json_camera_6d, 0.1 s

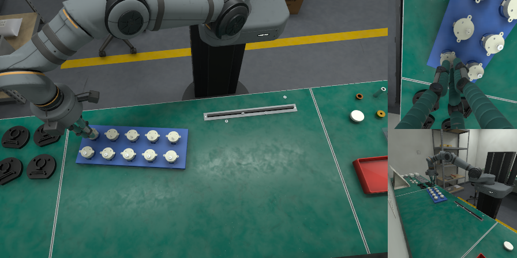R -330 12 740, 4 41 91, 89 40 -22, 9. Base. Camera 1528, -4 -41 -91
{"arm": {"position": [-0.330, 0.012, 0.740], "rotation": [0.452, -0.819, 0.353, 0.891, 0.396, -0.221], "gripper": 0.009}, "base": [0.000, 0.000, 0.000]}

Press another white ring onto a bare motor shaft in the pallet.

{"arm": {"position": [-0.330, 0.013, 0.742], "rotation": [0.450, -0.820, 0.354, 0.892, 0.395, -0.220], "gripper": 0.007}, "base": [0.000, 0.000, 0.000]}
